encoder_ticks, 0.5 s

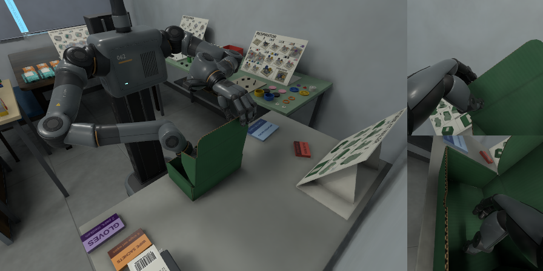R joints 50 46 -68 105 54 -50 15, 551 -21 821, -2 -5 -100, 57 82 -5, 69, tips 16 4 124, 27 89 124, 6 89 124, -16 89 121. L joints 57 46 -55 113 13 -78 74, 655 59 1081, 47 0 -88, -88 0 -47, 33, tips 17 -22 124, 26 -73 125, 6 -71 125, -15 -73 121. Torso joints 638. Base. Camera 1012 -361 1458, -62 48 -62, 64 77 -4
2616,2577,1275,3244,2666,1484,2219,69,16,4,124,27,89,124,6,89,124,-16,89,121,2701,2577,1418,3338,2191,1162,2890,33,17,-22,124,26,-73,125,6,-71,125,-15,-73,121,638,0,0,2048

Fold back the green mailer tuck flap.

2619,2568,1264,3226,2681,1469,2214,68,16,5,124,27,90,125,6,86,126,-16,89,121,2703,2574,1417,3332,2193,1165,2889,17,17,-29,124,25,-63,125,6,-60,125,-14,-63,121,638,0,0,2048
